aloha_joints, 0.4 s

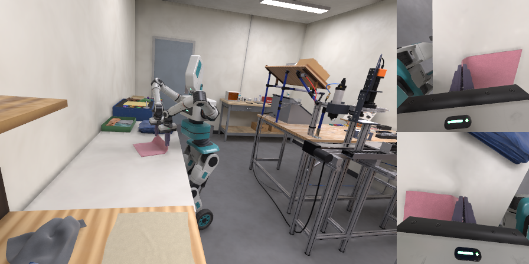R joints 125 10 -129 110 -61 71 169, 356 -121 898, -8 -30 -95, -100 2 7, 3. L joints 125 33 -132 120 -64 54 156, 358 121 893, -8 -14 -99, 100 -1 -8, 3. Torso joints 330. Base. Camera 953 1465 1455, -52 -80 -29, -85 52 9
[2.178, 0.579, -2.296, 2.095, -1.114, 0.935, 2.726, 0.02, 2.178, 0.169, -2.253, 1.924, -1.062, 1.232, 2.943, 0.02, 0.330, 0.000, 0.000, 0.000]

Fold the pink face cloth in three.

[2.183, 0.582, -2.302, 2.115, -1.130, 0.920, 2.745, 0.00, 2.180, 0.165, -2.253, 1.940, -1.068, 1.223, 2.958, 0.00, 0.330, 0.000, 0.000, 0.000]
